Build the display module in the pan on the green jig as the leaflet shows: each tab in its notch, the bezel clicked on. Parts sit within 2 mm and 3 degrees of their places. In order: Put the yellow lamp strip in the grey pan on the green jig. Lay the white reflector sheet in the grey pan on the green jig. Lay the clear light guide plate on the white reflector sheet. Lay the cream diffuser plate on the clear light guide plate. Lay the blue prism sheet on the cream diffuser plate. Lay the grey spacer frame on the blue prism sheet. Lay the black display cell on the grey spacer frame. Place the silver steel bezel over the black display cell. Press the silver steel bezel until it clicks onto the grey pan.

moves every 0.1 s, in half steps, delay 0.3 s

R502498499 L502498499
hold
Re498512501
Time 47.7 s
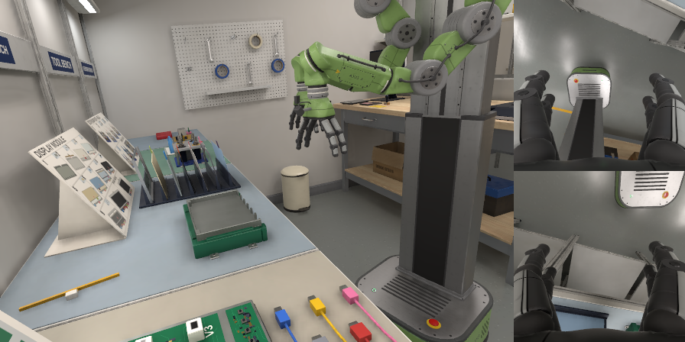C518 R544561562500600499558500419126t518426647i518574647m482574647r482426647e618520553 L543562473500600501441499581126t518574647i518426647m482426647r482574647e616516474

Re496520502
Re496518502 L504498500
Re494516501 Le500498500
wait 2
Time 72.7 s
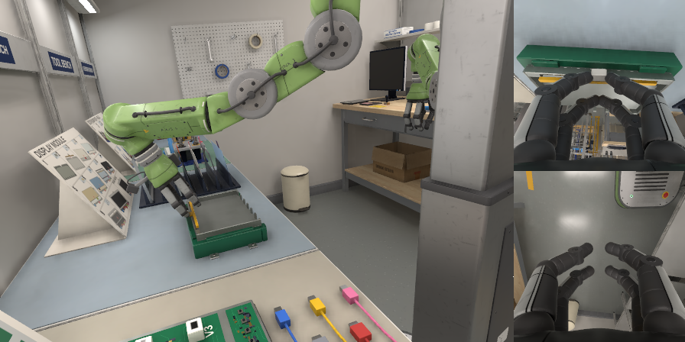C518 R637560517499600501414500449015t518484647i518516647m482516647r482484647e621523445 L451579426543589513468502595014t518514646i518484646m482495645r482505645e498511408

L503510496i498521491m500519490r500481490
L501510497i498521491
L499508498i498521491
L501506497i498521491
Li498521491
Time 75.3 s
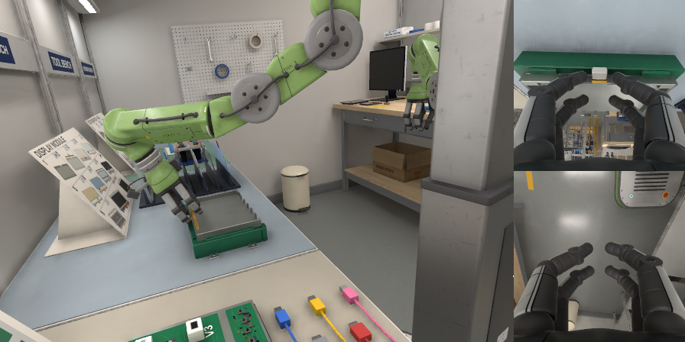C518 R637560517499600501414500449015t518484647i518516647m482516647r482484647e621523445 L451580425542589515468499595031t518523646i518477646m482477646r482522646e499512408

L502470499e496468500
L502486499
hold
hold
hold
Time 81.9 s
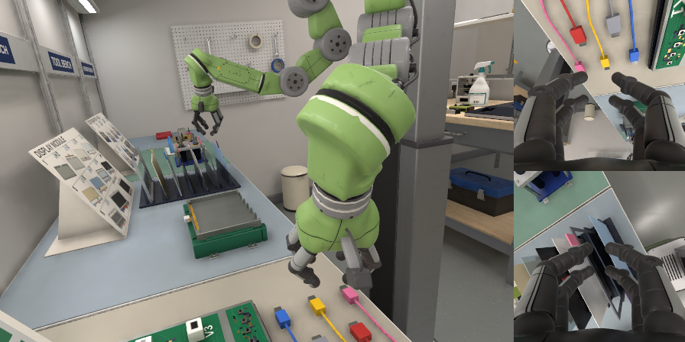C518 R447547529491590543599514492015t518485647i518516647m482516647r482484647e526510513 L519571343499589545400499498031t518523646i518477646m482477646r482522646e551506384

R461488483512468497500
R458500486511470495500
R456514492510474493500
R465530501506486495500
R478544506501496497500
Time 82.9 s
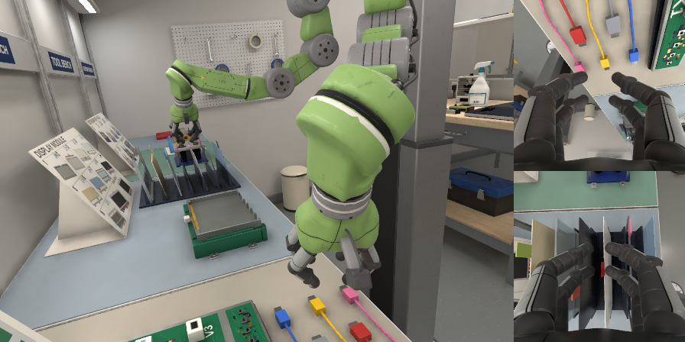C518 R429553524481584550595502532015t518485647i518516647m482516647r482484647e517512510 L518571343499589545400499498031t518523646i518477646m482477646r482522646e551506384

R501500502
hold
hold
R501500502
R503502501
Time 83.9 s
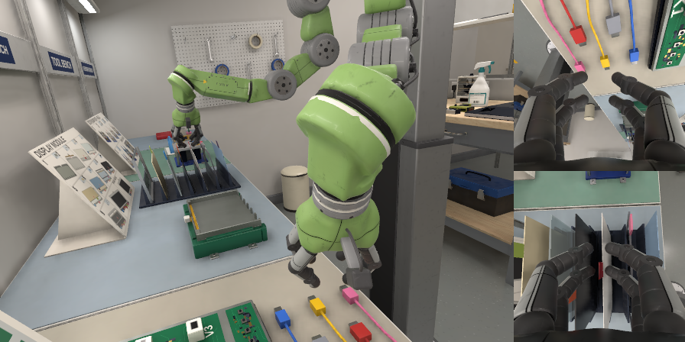C518 R429555524480584550595503532015t518485647i518516647m482516647r482484647e518512510 L519571343499589545400499498031t518523646i518477646m482477646r482522646e551506384

R503500505t500506500i500494500m500494500r500506500
Rt500505500i500494500m500494500r500506500
Rt500505500i500494500m500494500r500506500
R503498501t500501499i500498499m500498499r500502499
Rt500508496i500489494m500488494r500512494
R501500502t500518490i500474484m500474484r500526484
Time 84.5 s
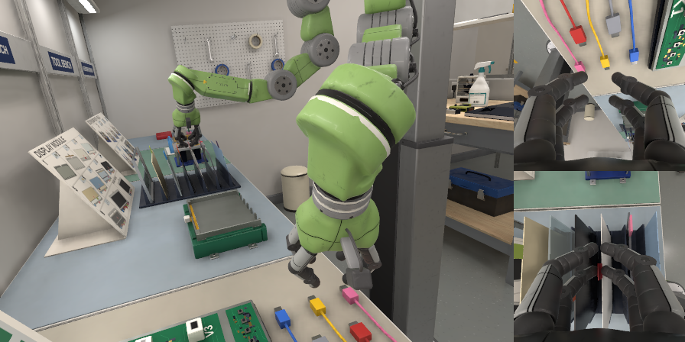C518 R429555524480584550595503532000t518493647i518508647m482508647r482492647e518512510 L519571343499589545400499498031t518523646i518477646m482477646r482522646e551506384

Rt500527483i500463473m500462472r500538472
Rt500529480i500460469m500460468r500541468
Rr500540468
hold
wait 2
R505492502500500500500
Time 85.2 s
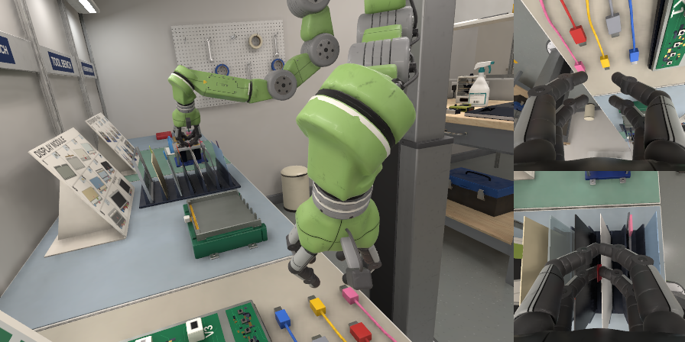C518 R429555524481584550595503532000t518496645i518505645m482505645r482495645e518512510 L519571343499589545400499498031t518523646i518477646m482477646r482522646e551506384

R514480502
R524466495m500461469
R535454481499500503500
R542448463499500507500
R547448440496500515500
R548456424493500519500
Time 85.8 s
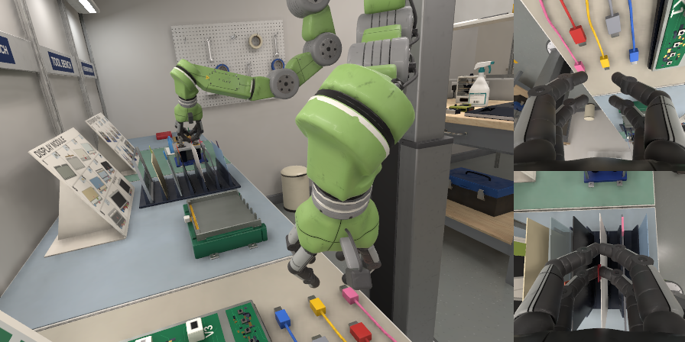C518 R434549522479584550595504532000t518496645i518505645m482505645r482495645e521511510 L519571343499589545400499498031t518523646i518477646m482477646r482522646e551506384

R548470413494500516500
R544482406494502516500
R541494403495502513500
R540500402494500511500
R543502403494500511500
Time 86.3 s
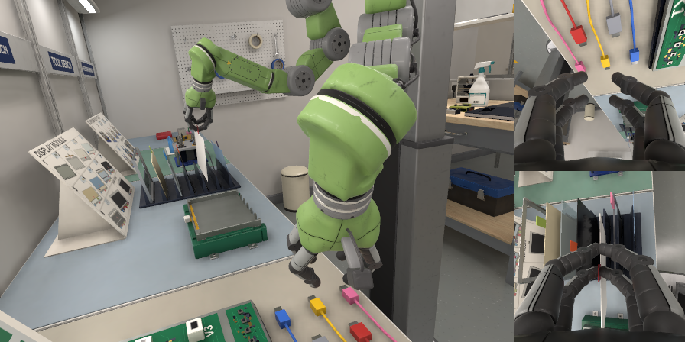C518 R446538501466582546593520532000t518496645i518505645m482505645r482495645e532511509 L519571343499589545400499498031t518523646i518477646m482477646r482522646e551506384

R545504404492500515500
R550508408491500522500
R552514418489500527500
R552518431488500532500
R550520441487500533500
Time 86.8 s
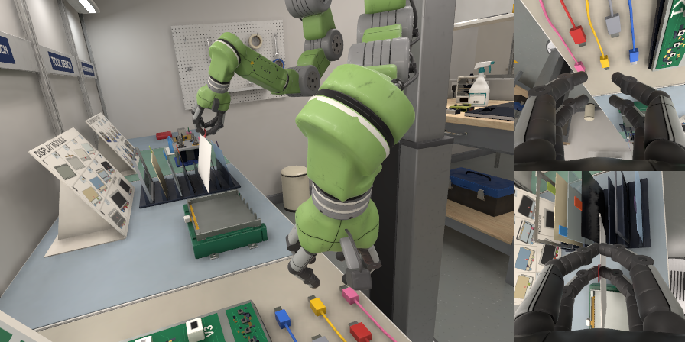C518 R457539474454578541588536531000t518496645i518505645m482505645r482495645e536512505 L519571343499589545400499498031t518523646i518477646m482477646r482522646e551506384

R549520448485500534500
R547524454487498533500
R545528459488498532500
R543532464488500532500
R539536471488500532500
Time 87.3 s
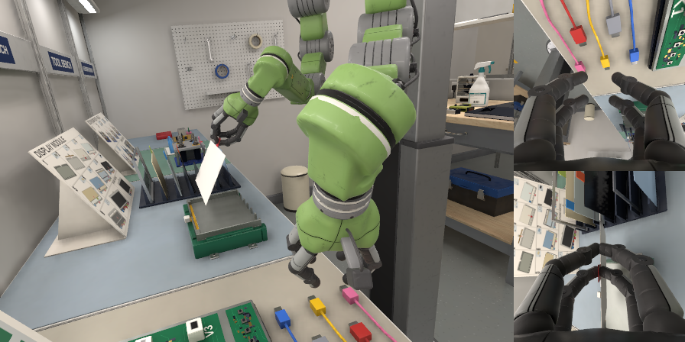C518 R470543458431565533573564525000t518496645i518505645m482505645r482495645e543519508 L519571343499589545400499498031t518523646i518477646m482477646r482522646e551506384

R536538472489500529500
R535540475489500529500
R533540476489498527500
R532540478490498525500
R529534482492500521500
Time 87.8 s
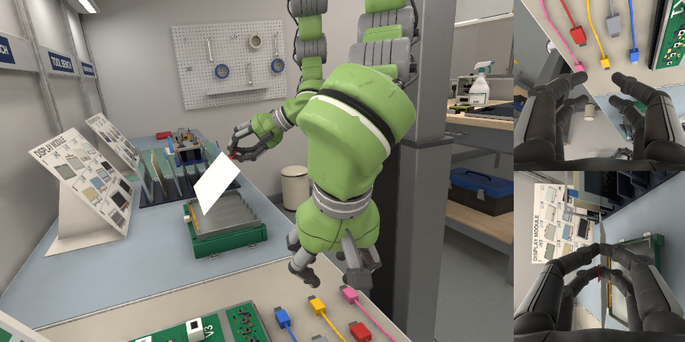C518 R479552448415545528550585518000t518496645i518505645m482505645r482495645e545524508 L519571343499589545400499498031t518523646i518477646m482477646r482522646e551506384

R522526485493500519500
R513516490494500511500
hold
hold
hold
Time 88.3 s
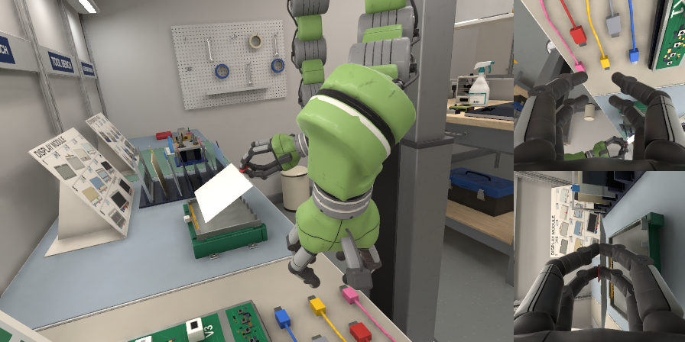C518 R486560443408530525533594511000t518496645i518505645m482505645r482495645e546526504 L519571343499589545400499498031t518523646i518477646m482477646r482522646e551506384

R502500504
hold
R498504501503498501500
R493508499505498502500
R491510500506500504500
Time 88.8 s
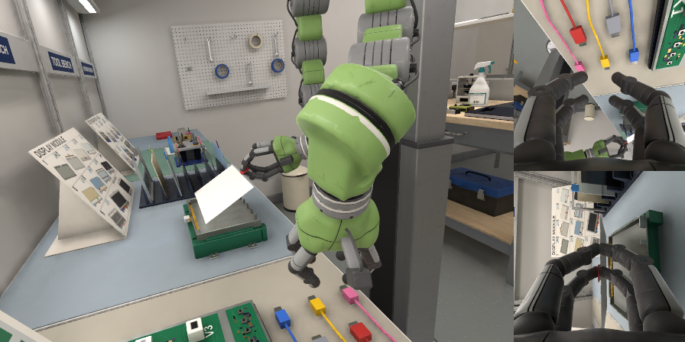C518 R486560443408530525534594511000t518496645i518505645m482505645r482495645e546526504 L519571343499589545400499498031t518523646i518477646m482477646r482522646e551506384

R491510500504500505500
R496512500
R499516503
R502512499
R503506496
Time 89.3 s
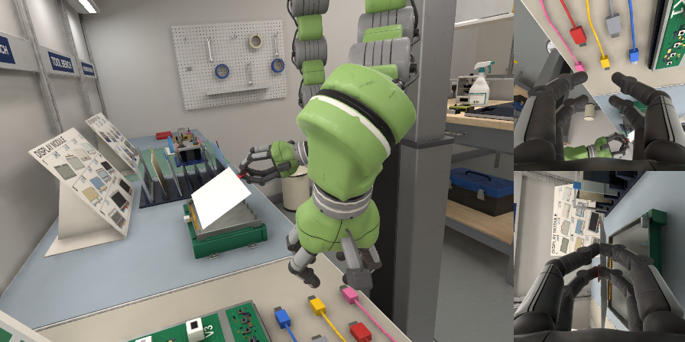C518 R483563442407527525531594515000t518496645i518505645m482505645r482495645e545527502 L519571343499589545400499498031t518523646i518477646m482477646r482522646e551506384

R503512501496500497500
R501524506492500497500
R503528507
R510530506
R513536505
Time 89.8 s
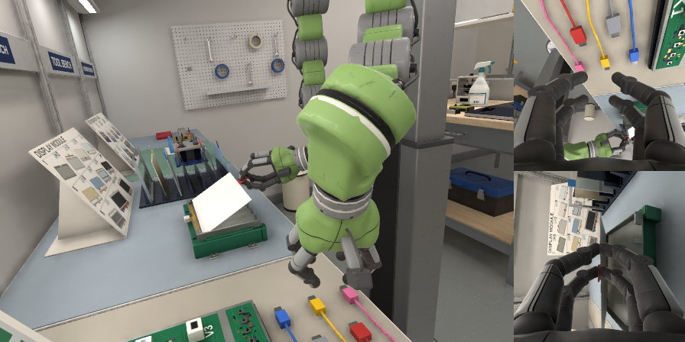C518 R483567442407528525532594513000t518496645i518505645m482505645r482495645e545527501 L519571343499589545400499498031t518523646i518477646m482477646r482522646e551506384

R514544507
R512542507
R508534507499500498500
R504518505r500539469
R502506504
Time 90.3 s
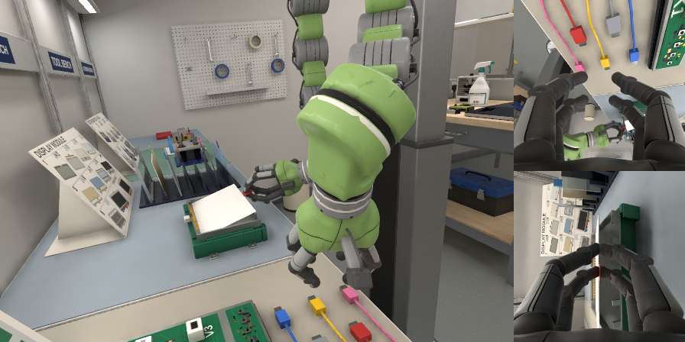C518 R486578443407528524532594512000t518496645i518505645m482505645r482495645e546528499 L519571343499589545400499498031t518523646i518477646m482477646r482522646e551506384

hold
hold
R501506502
R503512501
R503514501m500460469
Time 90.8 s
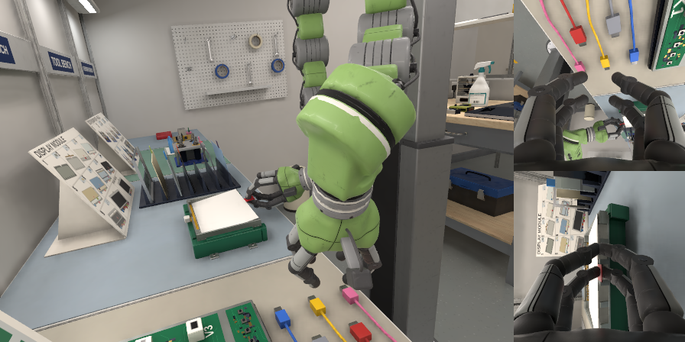C518 R486580444407529524532594512000t518496645i518505645m482505645r482495645e546528498 L519571343499589545400499498031t518523646i518477646m482477646r482522646e551506384

R501516502
R501514502
R502512504499500498500
R501508502
hold
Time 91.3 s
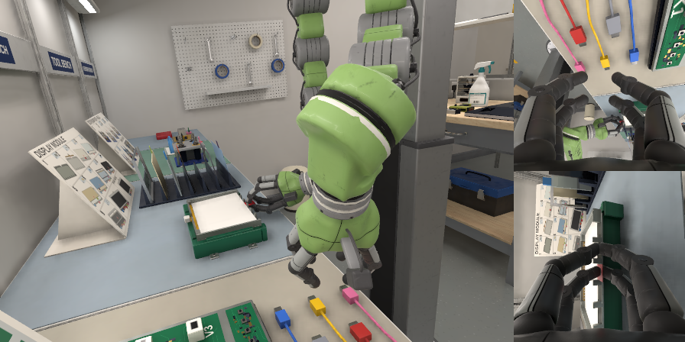C518 R486584443407528524532594512000t518496645i518505645m482506646r482495645e546528496 L519571343499589545400499498031t518523646i518477646m482477646r482522646e551506384

Rm500460468r500540469
R501502502
Rt500527481i500461470m500460469
Rt500519488i500470480m500469479r500530480
Rt500503497i500492495m500491494r500509495
Rt500490501i500508501m500508500r500492501
Rt500490502i500511502m500511501r500490502
Rt500492502i500510502m500512502r500490502
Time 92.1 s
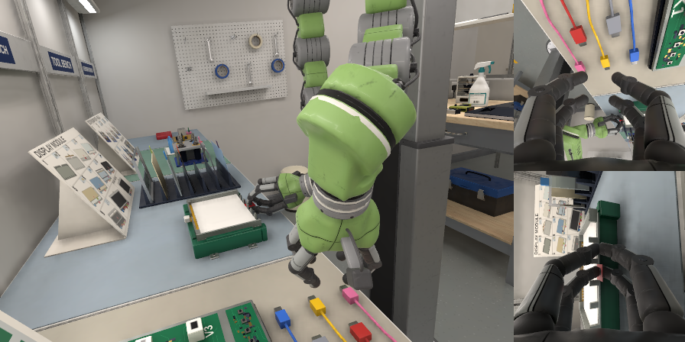C518 R487585443407528524532594511000t518495645i518505645m482506646r482494645e546528495 L519571343499589545400499498031t518523646i518477646m482477646r482522646e551506384

Rm500506501r500494501
Rt500499500r500498500
Rr500501500
hold
R504498503
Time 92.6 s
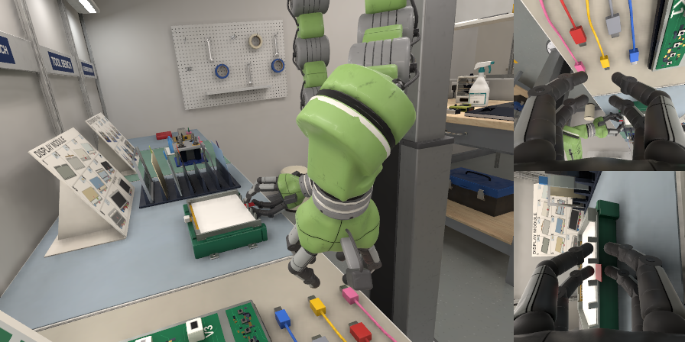C518 R486585443408529524533594511015t518485647i518515647m482515646r482483647e546528495 L519571343499589545400499498031t518523646i518477646m482477646r482522646e551506384

R518496505m500501501
R531492505
R537476507
R533458513m500499500
R507438525501500493500
R478428537501498484500
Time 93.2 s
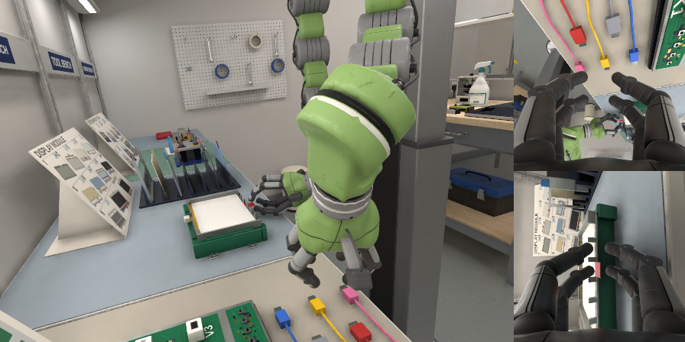C518 R492583444407529524533594512015t518485647i518516647m482517647r482484647e547528498 L519571343499589545400499498031t518523646i518477646m482477646r482522646e551506384

R450434544500494476500
R429448547499492470500
R421456544500492467500
R422458541500492467500
R422458541500492467500
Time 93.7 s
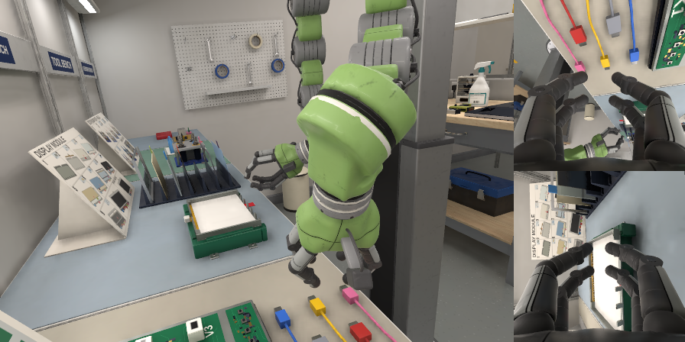C518 R484568453414547520549586513015t518485647i518516647m482516647r482485647e546527517 L519571344499589545400499498031t518523646i518477646m482477646r482522646e551506384

R420458542500492467500
R419460545502492466500
R418460547502492466500
R419460549500492467500
R421460548500492467500
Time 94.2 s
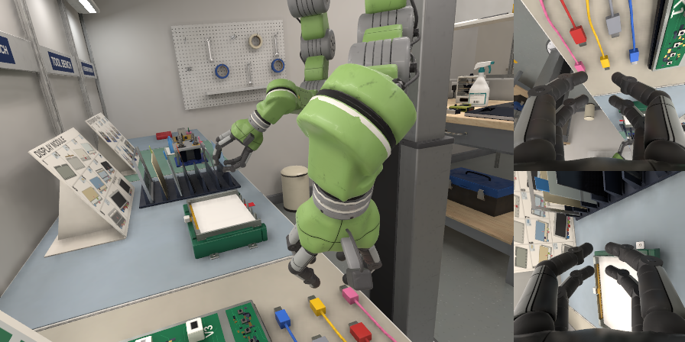C518 R463558463432572515574565519015t518485647i518516647m482516647r482485647e548524519 L519571343499589545400499498031t518523646i518477646m482477646r482522646e551506384

R422462546500492467500e429466456
R421464544500492467500
R420470546502492466500
R420474546501492464500
R420478546499492465500
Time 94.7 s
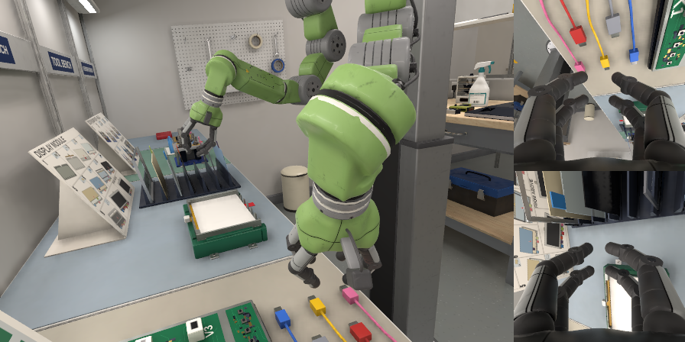C518 R441550475458590511589538525015t518485647i518516647m482516647r482485647e532516508 L519571343499589545400499498031t518523646i518477646m482477646r482522646e551506384

R420482546500492467500
R429498551501494473500
R443518553501496479500
R465534547502498486500
R483542534
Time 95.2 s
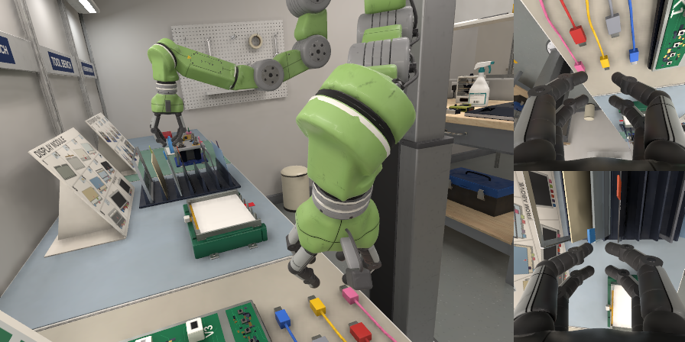C518 R421546487488599509594508532015t518485647i518516647m482516647r482485647e502501503 L519571343499589545400499498031t518523646i518477646m482477646r482522646e551506384

R498542519
R505534506
R507520501
hold
hold
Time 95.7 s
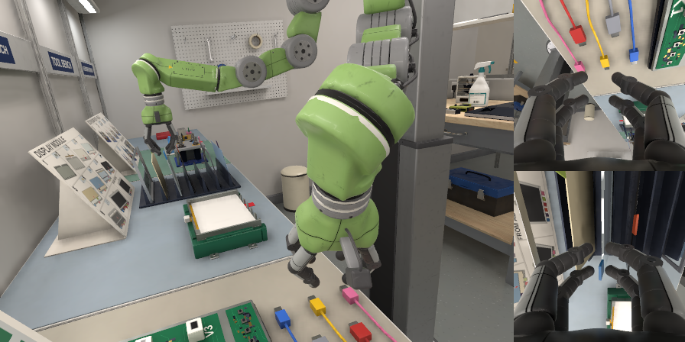C518 R415556494495599510595501533015t518485647i518516647m482516647r482485647e495501505 L519571344499589545400499498031t518523646i518477646m482477646r482522646e551506384

hold
R502498504t500503500i500497500m500496500r500504500
R502496504t500505500i500495500m500494500r500506500
R502496504t500505500i500495500m500494500r500506500
R502496504t500505500i500495500m500494500r500506500
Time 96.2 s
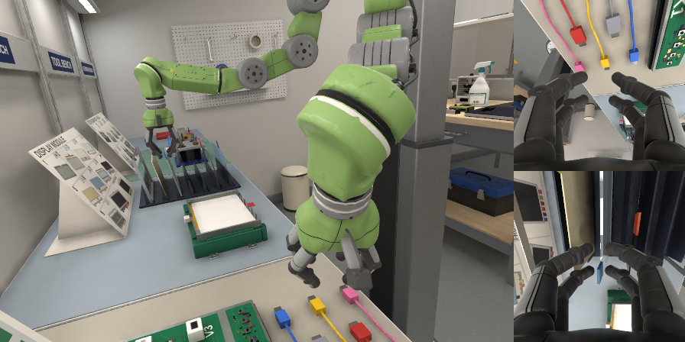C518 R416557494494599510595502533014t518485647i518515647m482515647r482485647e496501505 L519571343499589545400499498031t518523646i518477646m482477646r482522646e551506384

Rt500505500i500495500m500494500r500506500
Rt500505500i500495500m500494499r500503499
Rt500501499i500499499m500496498r500503498
Rt500507496i500488494m500485493r500515493
Rt500518489i500474484m500471482r500530482
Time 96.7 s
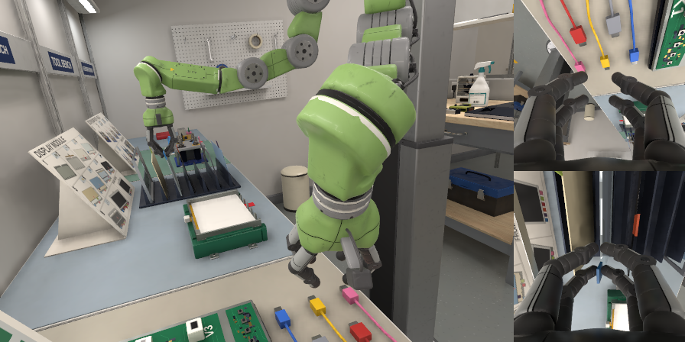C518 R416556494494599510594502533000t518494647i518508647m482508648r482491648e495501505 L519571343499589545400499498031t518523646i518477646m482477646r482522646e551506384

R504496503t500527482i500462472m500459469r500542469
R512484501t500528480i500461469m500457465r500544465
R521468497
R533454486497500508500t500527481m500458466r500543466
R544448477495500513500
R551446463493500523500
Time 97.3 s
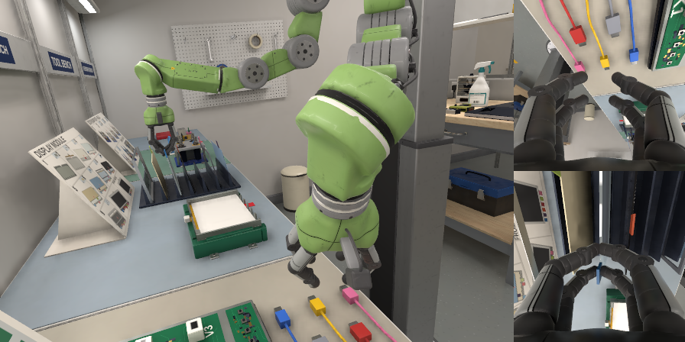C518 R418553494494599510595502533000t518496644i518505645m482506646r482493646e497501505 L519571343499589545400499498031t518523646i518477646m482477646r482522646e551506384

R555448448492500530500
R554458432491500528500
R552468418494500525500
R544480406499500516500
R536488397502500510500
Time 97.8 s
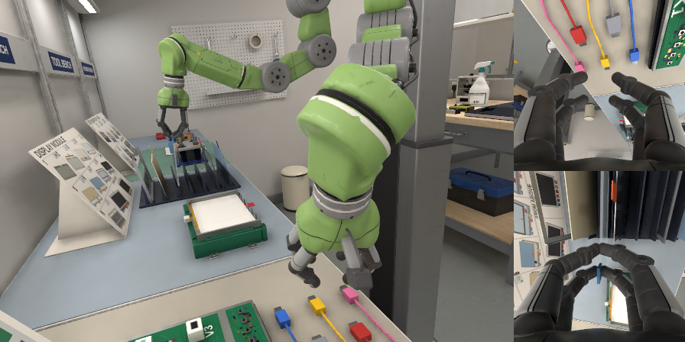C518 R430540481472596503591525532000t518496644i518505645m482506646r482493646e516507505 L519571343499589545400499498031t518523646i518477646m482477646r482522646e551506384

R535494395503500507500
R540496402502500510500
R547496407502498514500
R557496414502498519500
R569500426504498527500
